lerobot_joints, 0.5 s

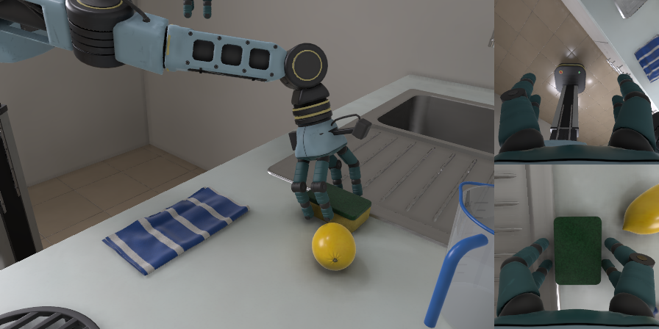R joints 76 22 -70 22 -127 67 -39, 693 -414 24, 28 -30 -91, -73 -68 0, 78, tips 19 -47 131, 19 48 131, -19 47 131, -19 -47 131. L joints 118 -8 -96 55 -62 98 -26, 467 -86 284, 0 0 -100, 0 -100 0, 112, tips 19 66 131, 19 -66 131, -19 -66 131, -19 66 131. Torso joints 739. Camera 490 -929 359, 10 88 -46, 100 -9 4
{"right_j1.pos": 75.8, "right_j2.pos": 22.3, "right_j3.pos": -70.2, "right_j4.pos": 22.5, "right_j5.pos": -126.7, "right_j6.pos": 67.0, "right_j7.pos": -39.1, "right_grip.pos": 70, "right_thumb_x.pos": 18.8, "right_thumb_y.pos": -47.0, "right_thumb_z.pos": 131.3, "right_index_x.pos": 18.6, "right_index_y.pos": 47.5, "right_index_z.pos": 131.4, "right_middle_x.pos": -18.6, "right_middle_y.pos": 47.1, "right_middle_z.pos": 130.8, "right_ring_x.pos": -18.6, "right_ring_y.pos": -47.4, "right_ring_z.pos": 131.0, "left_j1.pos": 117.9, "left_j2.pos": -7.6, "left_j3.pos": -95.8, "left_j4.pos": 55.5, "left_j5.pos": -61.9, "left_j6.pos": 98.0, "left_j7.pos": -26.3, "left_grip.pos": 100, "left_thumb_x.pos": 18.6, "left_thumb_y.pos": 66.1, "left_thumb_z.pos": 131.0, "left_index_x.pos": 18.6, "left_index_y.pos": -66.1, "left_index_z.pos": 131.0, "left_middle_x.pos": -18.6, "left_middle_y.pos": -66.1, "left_middle_z.pos": 131.0, "left_ring_x.pos": -18.6, "left_ring_y.pos": 66.1, "left_ring_z.pos": 131.0, "t1.pos": 739.4}

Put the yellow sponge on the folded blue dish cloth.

{"right_j1.pos": 75.8, "right_j2.pos": 22.3, "right_j3.pos": -70.2, "right_j4.pos": 22.4, "right_j5.pos": -126.7, "right_j6.pos": 67.0, "right_j7.pos": -39.1, "right_grip.pos": 49, "right_thumb_x.pos": 18.8, "right_thumb_y.pos": -34.9, "right_thumb_z.pos": 131.3, "right_index_x.pos": 18.6, "right_index_y.pos": 35.4, "right_index_z.pos": 131.4, "right_middle_x.pos": -18.6, "right_middle_y.pos": 35.0, "right_middle_z.pos": 130.9, "right_ring_x.pos": -18.6, "right_ring_y.pos": -40.6, "right_ring_z.pos": 131.0, "left_j1.pos": 117.9, "left_j2.pos": -7.7, "left_j3.pos": -95.8, "left_j4.pos": 55.4, "left_j5.pos": -61.9, "left_j6.pos": 98.0, "left_j7.pos": -26.3, "left_grip.pos": 100, "left_thumb_x.pos": 18.6, "left_thumb_y.pos": 66.1, "left_thumb_z.pos": 131.0, "left_index_x.pos": 18.6, "left_index_y.pos": -66.1, "left_index_z.pos": 131.0, "left_middle_x.pos": -18.6, "left_middle_y.pos": -66.1, "left_middle_z.pos": 131.0, "left_ring_x.pos": -18.6, "left_ring_y.pos": 66.1, "left_ring_z.pos": 131.0, "t1.pos": 739.3}
